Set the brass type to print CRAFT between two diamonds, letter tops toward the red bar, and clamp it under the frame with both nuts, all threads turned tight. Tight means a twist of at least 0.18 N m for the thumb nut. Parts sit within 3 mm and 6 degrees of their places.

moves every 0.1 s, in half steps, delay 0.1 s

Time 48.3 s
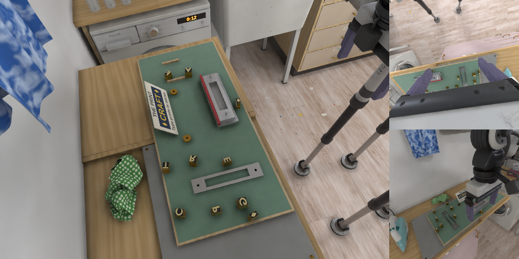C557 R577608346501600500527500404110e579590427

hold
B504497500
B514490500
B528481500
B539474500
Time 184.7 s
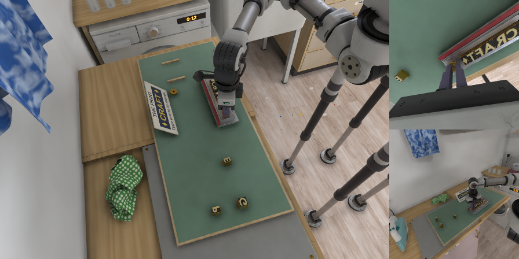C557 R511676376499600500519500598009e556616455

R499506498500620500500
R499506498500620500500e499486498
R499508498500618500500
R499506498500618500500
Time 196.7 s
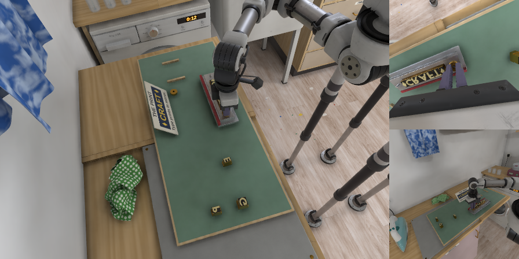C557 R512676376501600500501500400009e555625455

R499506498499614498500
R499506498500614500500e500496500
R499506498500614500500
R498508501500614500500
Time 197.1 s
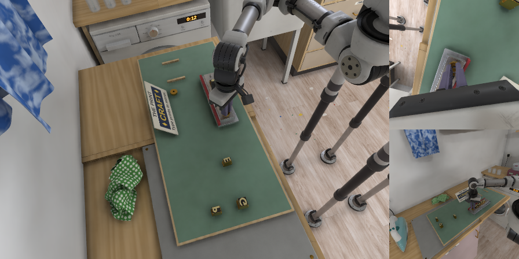C557 R512676376501600499429500429009e555622455

R498508501500614500500
R499508503500614500500
R499506503500612500500
R499506503500612500500
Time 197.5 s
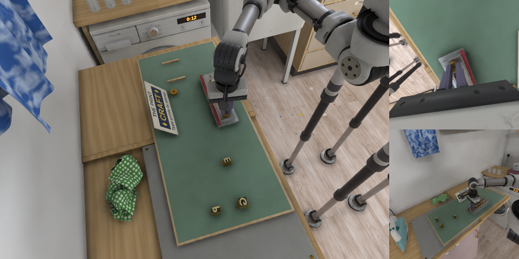C557 R511676375500600499400500501009e555619455

R500506500500612500500
R502506499500614500500
R499506498500612500500e499488498
R501506497500612500500
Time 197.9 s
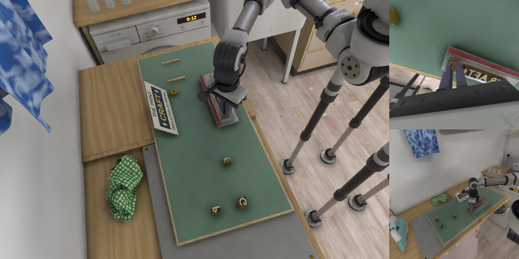C557 R511676376499600500431500572009e556614455

R499506498500612500500
R500506500500612500500
R498506501500612500500
R498506501500612500500
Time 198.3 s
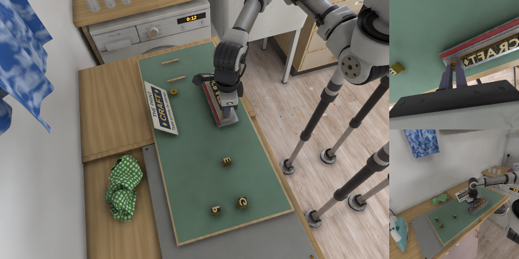C557 R511676376499600500503500600009e556611454

R498506501500606500500
R500506500500568500500
R500506500500528500500
hold
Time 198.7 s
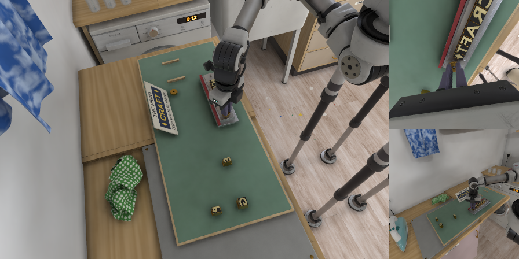C557 R512676377499600501565500576009e557606454

hold
R499502498
R500498500500500500500
R499496498500508500500
R499496498500516500522
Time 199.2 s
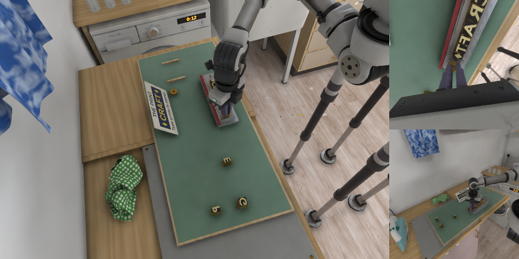C557 R512676376499600501567500574009e557606453

R499498498500514500500
hold
hold
hold
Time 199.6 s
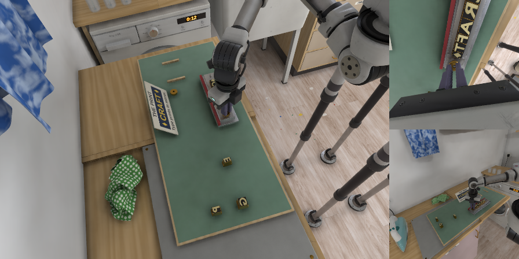C557 R512676376500600501573500568012e557605453

hold
hold
R500504500
R500510500
